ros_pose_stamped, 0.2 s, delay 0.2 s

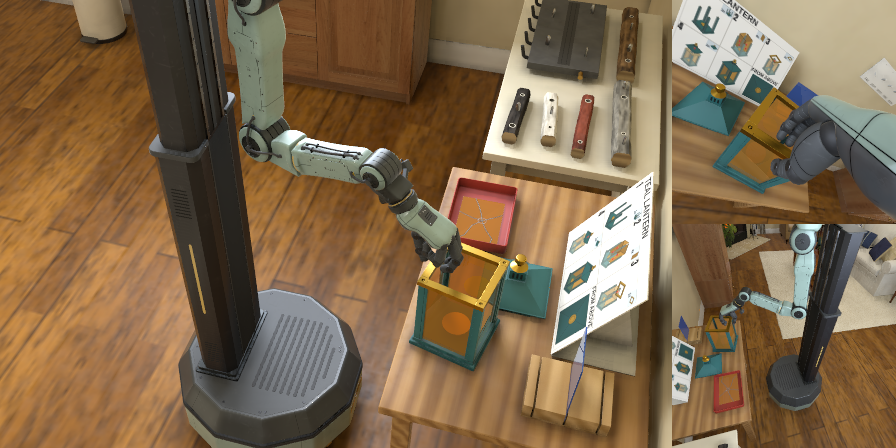R 501 -135 227, 5 -2 -100, 97 -25 6, 34, tips 19 31 148, 31 84 150, 8 84 150, -13 51 72. Base. Camera 619 -1318 1517, -20 68 -71, 96 27 -1
pose: {position: {x: 0.5007, y: -0.1348, z: 0.2274}, orientation: {x: 0.791, y: 0.611, z: 0.016, w: 0.023}}
gripper: {position: 0.0336}
thumb: {thumb_x: 0.0189, thumb_y: 0.0312, thumb_z: 0.1483}
index: {index_x: 0.0307, index_y: 0.0840, index_z: 0.1496}
middle: {middle_x: 0.0083, middle_y: 0.0837, middle_z: 0.1496}
ring: {ring_x: -0.0133, ring_y: 0.0505, ring_z: 0.0719}
base: {forward: 0.0000, left: 0.0000, turn_left: 0.000}

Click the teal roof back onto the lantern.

pose: {position: {x: 0.5018, y: -0.1329, z: 0.2498}, orientation: {x: 0.791, y: 0.611, z: 0.016, w: 0.023}}
gripper: {position: 0.0385}
thumb: {thumb_x: 0.0195, thumb_y: 0.0269, thumb_z: 0.1484}
index: {index_x: 0.0307, index_y: 0.0853, index_z: 0.1496}
middle: {middle_x: 0.0083, middle_y: 0.0860, middle_z: 0.1496}
ring: {ring_x: -0.0133, ring_y: 0.0480, ring_z: 0.0795}
base: {forward: 0.0001, left: 0.0000, turn_left: 0.000}
